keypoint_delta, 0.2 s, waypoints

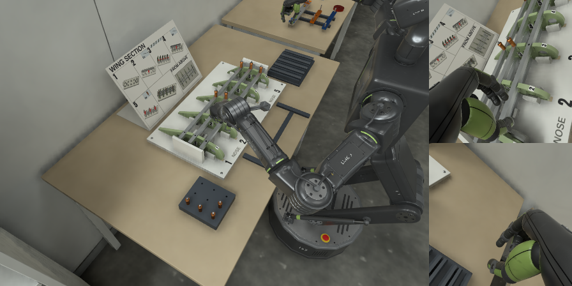R 365 701 1326, 0 100 -1, -90 0 44, 11, tips 15 28 125, 15 65 126, 7 43 74, -10 40 66, -22 39 60. L 40 746 674, -5 100 6, 27 7 -96, 26, tips 15 -27 125, 24 -67 125, 6 -67 125, -10 -40 66, -21 -39 59. Base. Camera 884, 0 78 62, 100 0 0

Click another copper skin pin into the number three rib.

R500500500496500501504500497t500500500i500500500m499501500r500500500l501500500 L496501446499499503502501494t500500500i500500500m500500500r500500500l501500499 B500500500
